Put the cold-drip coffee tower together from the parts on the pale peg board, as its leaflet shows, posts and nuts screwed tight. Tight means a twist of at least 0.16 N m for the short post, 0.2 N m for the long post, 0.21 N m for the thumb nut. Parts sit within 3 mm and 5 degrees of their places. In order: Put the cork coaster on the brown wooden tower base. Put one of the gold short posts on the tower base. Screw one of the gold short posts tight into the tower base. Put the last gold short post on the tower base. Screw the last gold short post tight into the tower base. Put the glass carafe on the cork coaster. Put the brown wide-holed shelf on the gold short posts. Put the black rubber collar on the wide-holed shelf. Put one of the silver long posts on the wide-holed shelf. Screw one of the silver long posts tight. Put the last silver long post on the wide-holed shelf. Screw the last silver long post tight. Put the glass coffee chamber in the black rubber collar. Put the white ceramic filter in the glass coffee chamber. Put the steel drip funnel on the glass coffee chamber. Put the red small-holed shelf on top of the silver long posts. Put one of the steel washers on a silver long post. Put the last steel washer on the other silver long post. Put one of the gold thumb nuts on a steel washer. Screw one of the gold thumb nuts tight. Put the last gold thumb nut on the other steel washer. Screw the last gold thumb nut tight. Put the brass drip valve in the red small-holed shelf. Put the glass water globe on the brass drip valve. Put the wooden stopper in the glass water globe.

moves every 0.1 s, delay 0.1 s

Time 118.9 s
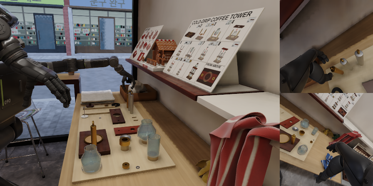C517 R433548383501600500599499515096t515488623i521606624m504606625r487607622l472604602e381533313 L484589593500600500405500467040t515481624i523425625m506425625r490460566l478461559e383545578

L500518499
L500524499
L500524499
L500522498
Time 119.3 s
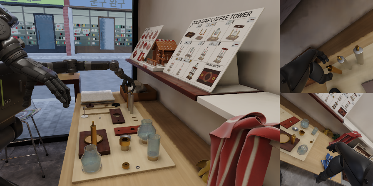C517 R433548383501600500599499515096t515488623i521606624m504606625r487607622l472604602e381533313 L484598593500600500405500467040t515481624i523425625m506425625r490460566l478461559e383548578

L500518499
L499510499
hold
hold
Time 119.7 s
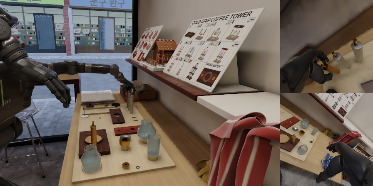C517 R433548383501600500599499515096t515488623i521606624m504606625r487607622l472604602e381533313 L484603593500600500405500467040t515481624i523425625m506425625r490460566l478461559e383549578

Lt500497500i500502500m500502500
Lt500495500i500504500m500504500
hold
Lt500497500i500504500m500504500
Lt500497500i500504500m500504500
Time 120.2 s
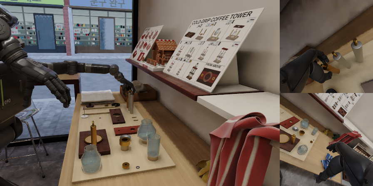C517 R433548383501600500599499515096t515488623i521606624m504606625r487607622l472604602e381533313 L484603593500600500405500467032t515476624i523429625m506429625r490460566l478461559e383549578

Li500504500m500504500
Lt500497500i500504500m500504500
Lt500497500i500504500m500504500
Lt500497500i500504500m500504500
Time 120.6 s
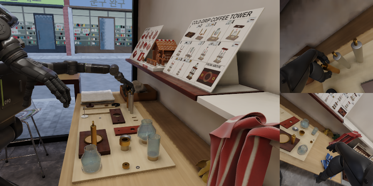C517 R433548383501600500599499515096t515488623i521606624m504606625r487607622l472604602e381533313 L484603593500600500405500467024t515473624i523434625m506434625r490460566l478461559e383549578

Lt500497500i500504500m500504500
Lt500501500i500504500m500504500
Lt500498500i500501500m500501500
Lt501491498i500502499m500502499r500500498l501500499
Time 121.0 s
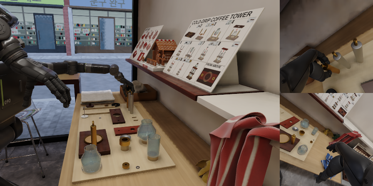C517 R433548383501600500599499515096t515488623i521606624m504606625r487607622l472604602e381533313 L484603593500600500405500467020t515473624i524438625m506437625r490460566l478461559e383549578

Lt501483495i499504498m500504497r500500497l501500497
Lt501483495i499507498m500507497r500500497
Li499508498m500508497r500500497l501500497
Li499509498r500500497
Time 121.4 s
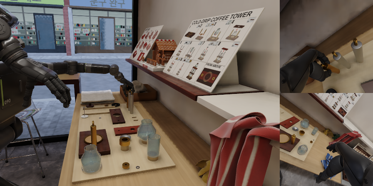C517 R433548383501600500599499515096t515488623i521606624m504606625r487607622l472604602e381533313 L484603593500600500405500467018t516469624i524437625m506436625r490460563l479461556e383549578

Lr500500497l500500498
Lr500500497l500500498
L500496499
L500485499r500499497l500499498
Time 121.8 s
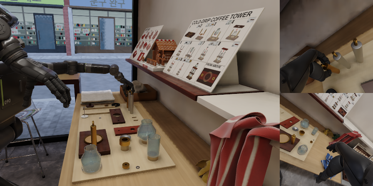C517 R433548383501600500599499515096t515488623i521606624m504606625r487607622l472604602e381533313 L484603593500600500405500467017t515470624i524438625m506437625r490460560l479461554e383549578

L500471499
L497461495500499499500
L492458488500497500500r500499499l500499499
L481468474500493500500
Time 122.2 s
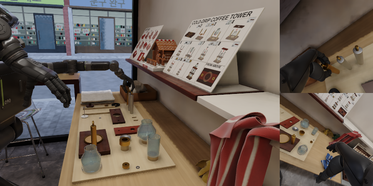C517 R434548383501600500599499515096t515488623i521606624m504606625r487607622l472604602e381533313 L483592592501600500406501466017t515470624i524438625m506437625r490459557l479460552e381546578

L470482460500490500500
L464491451500489500500r499499499l500499499
L464493449500488500500
L464496447500487501500
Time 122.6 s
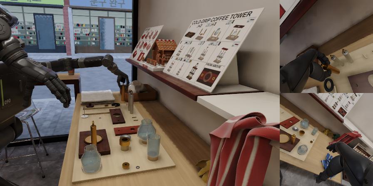C517 R433548383501600500599499515096t515488623i521606624m504606625r487607622l472604602e381533313 L471584575501600501412501453017t515470624i524438625m506437625r490458556l478458551e371545581

L463498447500487501500
L465498444499487501500e504496500
L468497443499487501500
L473495440499488501500
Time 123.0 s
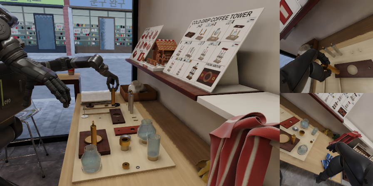C517 R433548383501600500599499515096t515488623i521606624m504606625r487607622l472604602e381533313 L456583552501600501422502437017t515470624i524438625m506437625r490458556l478458551e372543581

L478495438500488501500
L484495437500487502500e558498480
L488496436499487502500e565491470
L491497436499487501500e564474462
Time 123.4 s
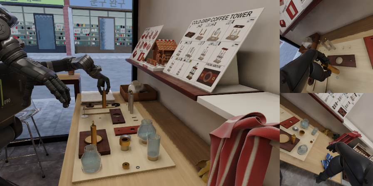C517 R433548383501600500599499515096t515488623i521606624m504606625r487607622l472604602e381533313 L447582527501600501435501424017t515470624i524438625m506437625r490458556l478458551e394542573

L492496436500488501500e560455453
L492494437500488501500e555449444
L493493436500487501500e546448436
L493496438500487501500t502485496i498508497r500499500e536450430
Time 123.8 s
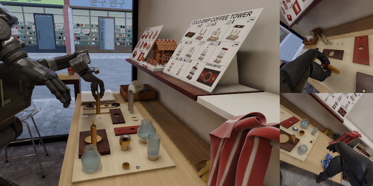C517 R434548383501600500599499515096t515488623i521606624m504606625r487607622l472604602e381533313 L444580500501600500450501413017t515470624i524438625m506437625r490458556l478458551e417523550

L494501443500489501500e524454431
L496513459499492501500e514468443
L497524478499495501500e508484462
L498527493e504492478
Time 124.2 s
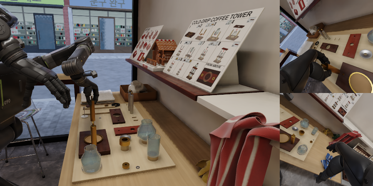C517 R434548382501600500599499515096t515488623i521606624m504606625r487607622l472604602e381533313 L442584479500600501463501407017t516470624i523438625m506437625r490457556l478458551e424509526

L500522500e504501489
L500513502e503504496
L500505501
L499501501
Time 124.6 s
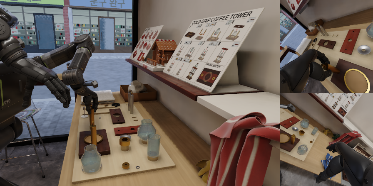C517 R434548383501600500599499515096t515488623i521606624m504606625r487607622l472604602e381533313 L442592478499600501464500407017t516470624i523438625m506437625r490457556l478458551e425509523

hold
hold
hold
hold
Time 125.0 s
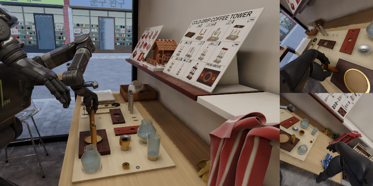C517 R434548382501600500599499515096t515488623i521606624m504606625r487607622l472604602e381533313 L442592478500600500464500407017t516470624i523438625m506437625r490457556l478458551e425510523

hold
L499499502
L499499503
hold
hold
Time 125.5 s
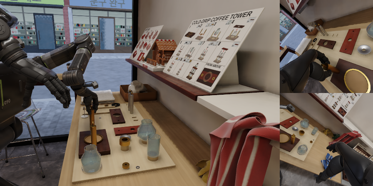C517 R434548382501600500599499515096t515488623i521606624m504606625r487607622l472604602e381533313 L442592478499600500464500407017t516470624i523438625m506437625r490457556l478458551e425510524

hold
L499502501500500498500
L499506501499500498500
L499507501499500499500
L500505502
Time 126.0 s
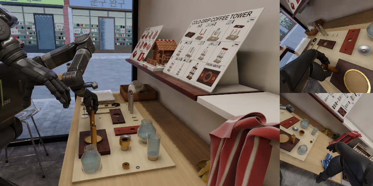C517 R434548382501600500599499515096t515488623i521606624m504606625r487607622l472604602e381533313 L442594478501600500464500407017t516470624i523438625m506437625r490457556l478458551e426511523

L500503502
L499502501
hold
hold
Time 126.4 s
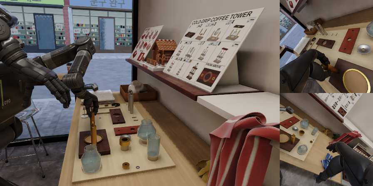C517 R433548382501600500599499515096t515488623i521606624m504606625r487607622l472604602e381533313 L442596478501600500464500407017t516470624i523438625m506438625r490457556l478458551e426512523

L499499502500508500500t502485496i499507498m499506498
L500499501500518500500t501487496m499505498
L500498501500535500500i499506498e491495518
L500498501500551500500t500488497m500504499e484494532
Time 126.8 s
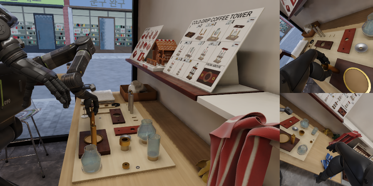C517 R434548382501600500599499515096t515488623i521606624m504606625r487607622l472604602e381533313 L442596478501600500447500415017t516471624i523438625m505438625r490457556l478458551e424511527

L500499501500558499500e477495544
L500499501499559499500m501503499
L500499501499559500500t500488497i499505499e464509556
L500499501500558500500t499489497
